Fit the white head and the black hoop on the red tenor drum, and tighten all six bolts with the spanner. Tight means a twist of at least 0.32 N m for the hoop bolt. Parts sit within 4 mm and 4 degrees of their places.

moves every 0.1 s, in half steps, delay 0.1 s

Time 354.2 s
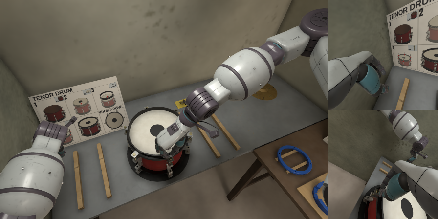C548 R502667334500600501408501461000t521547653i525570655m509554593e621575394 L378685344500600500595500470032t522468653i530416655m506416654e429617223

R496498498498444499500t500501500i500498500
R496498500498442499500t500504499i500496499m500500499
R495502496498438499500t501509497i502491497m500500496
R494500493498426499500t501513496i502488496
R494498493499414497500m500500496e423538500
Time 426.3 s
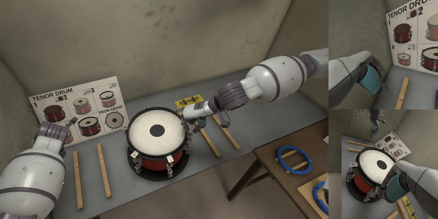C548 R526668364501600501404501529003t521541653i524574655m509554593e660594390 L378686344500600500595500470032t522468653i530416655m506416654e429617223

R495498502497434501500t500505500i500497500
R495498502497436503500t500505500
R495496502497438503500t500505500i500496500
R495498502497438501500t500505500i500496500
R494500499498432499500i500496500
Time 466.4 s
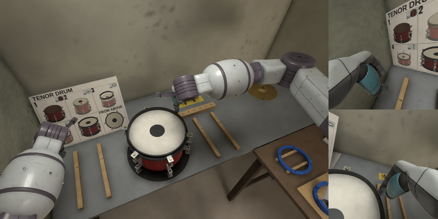C548 R511669399500600499496501600000t519548654i526563655m509554592e624613396 L378687344500600500595500470032t522468653i530416655m506416654e429617223

R504492502499390502500t502497499i498509501e612482486
R499496502498398504500t502493499i498513501e598488484
R498498504498408504500i499509500
R497498503498416504500i499507499e554486488
R498498504498422504500i500503499
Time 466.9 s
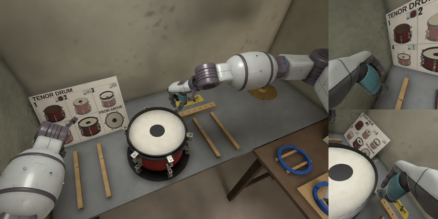C548 R512668399502600500419501558001t521542653i524574656m509554593e647608394 L378686344500600500595500470032t522468653i530416655m506416654e429617223

R498496504498428504500t500499500
R498498504496430503500e507494499
R497500503497430503500t500502500i500498500
R494498504497430501500t500505500i500495500
R493498501497428501500
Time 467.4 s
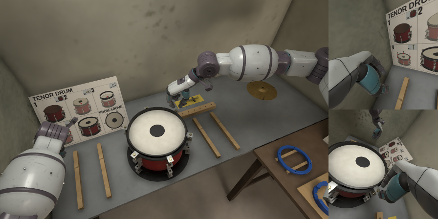C548 R511667400501600501400501497002t521542653i524575655m509554593e650606393 L378686344500600500595500470032t522468653i530416655m506416654e429617223

R494498499497428501500t500505500i501495500
R494498499498422499500t500504500i501495500
R495500497498412499500t500504500i501495500
R493498497498404499500t500504500i501495500
R492500494499394497500t500502499i500497499e383514510
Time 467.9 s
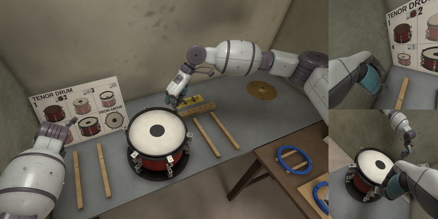C548 R510667399499600501427500432000t522549653i525567655m509554593e638611395 L378686344500600500595500470032t522468653i530416655m506416654e429617223

R491498491499384497500t501506498i501493498m500500498e367504506
R492496488499378497500t501510497i502489496m500499496e363496500
R495498487500376496500t501509499i501496499e368494494
R500494487502376496500t500508498i500497499m500500496e385486491
R502496486503386495500t500505499i499502500m500501498e410482489
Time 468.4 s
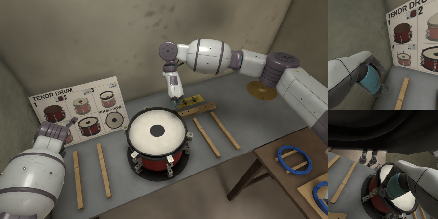C548 R509666398498600500512500401000t521548654i526562654m509554590e608613396 L378686344500600500595500470032t522468653i530416655m506416654e429617223

R502494492503426495500t500503499i499500500m500501501e444482492
Rt502512496i502489496m500500499
Rt502514495i503486495m500500496
Rt501511496i502488496m500500496
Rt502513496i502487496m500500496
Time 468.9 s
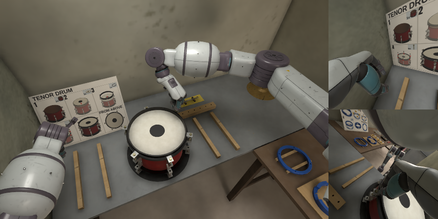C548 R510666396500600500562500422000t521551653i526566655m509555586e596610394 L378686344500600500595500470032t522468653i530416655m506416654e429617223

R503506503m500500496
R511520510t502512497e510494502
R515532511500502500500t501503499i500497499m500500499e512498503
R511532510500506500500t500501500i499500500m500500504
R503526504500530500500m500500507
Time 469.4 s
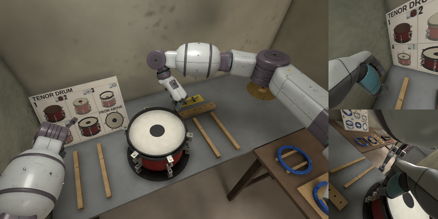C548 R512670398500600500561500421000t521550654i525566655m509555582e598610394 L378686344500600500595500470032t522468653i530416655m506416654e429617223

R500518500500574500500t502508497i501491497e550516506
R497518501499606502500t502505498i501494498m500500502e582516509
R498518504499620502500t502506498i501494498m500500501e607516508
R500516504497622501500t502513496i502487496m500500497e619514505
R500516504497622503500t502512497m500500496e629506498
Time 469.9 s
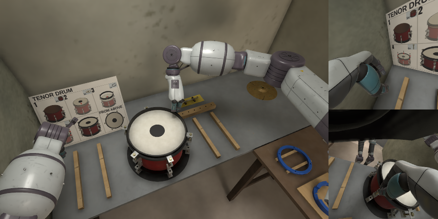C548 R511671397501600502488502401000t520551653i525566655m509554588e612612396 L378686344500600500595500470032t522468653i530416655m506416654e429617223

R500516504498616504500t502507498i501492497e627498493
R500516504500606504500t502504499i501496499m500500499e613492489
R500516504498596504500i501495499m500500503e592492488
R500516504498586504500t503509497i502491497m500500502e577490487
R500516504500576504500t502508498m500500499e561486488
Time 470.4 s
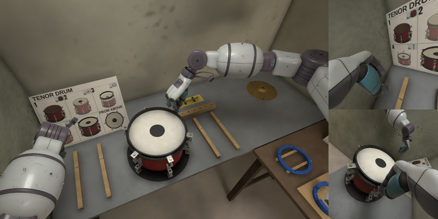C548 R511671398502600500416502446000t520551653i525565655m509555585e639610395 L378686344500600500595500470032t522468653i530416655m506416654e429617223

R501514503500570504500t502509497i501491497m500500497
R501514503501568503500t503512497i501488496m500500496
R501514503501568503500t503511497i501489496m500500496
R501516503502568501500t503509498i501491497m500501497e518514495
R503516504500568500500t503502500i500498500m500500502e508522497
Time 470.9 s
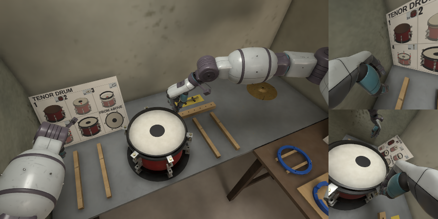C548 R511671398500600500401500514000t519552653i525565655m509555582e650606393 L378686344500600500595500470032t522468653i530416655m506416654e429617223

R503516504500572500500t504512496i503486495e493518501
R501516503502576501500t504507498i502490497m500500502e478514505
R501516503503580499500t503507498m500500501e463514509
R501516503501588498500e441514512
R502516501501600498500m500500501e416516514
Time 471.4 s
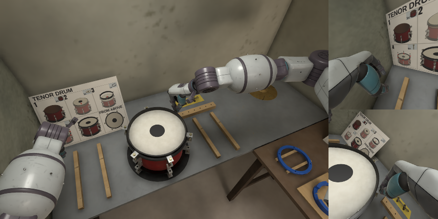C548 R511671399499600499426500567000t519552653i526566655m509555584e647609393 L378686344500600500595500470032t522468653i530416655m506416654e429618223

R502516501501610498500e397520514
R502516501502618496500m500500501e378524512
R503508499503594495500e394520506
R501496498503550495500e439506503
R500486500502488496500
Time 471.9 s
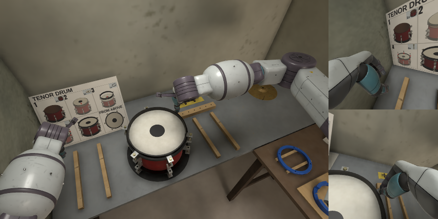C548 R512671399498600499512501599000t518552653i526565655m509555585e624613396 L378686344500600500595500470032t522468653i530416655m506416654e429617223

R500484500501428498500t503500500i499500500m500500502
R504486502501396498500t503500500i499501500e607478492
R504492502500390500500t503496500i499505500m500500504e610480487
R501496503499394502500t503492500i499508500m500500506e598484484
R498498504498404504500t502492500i498511501
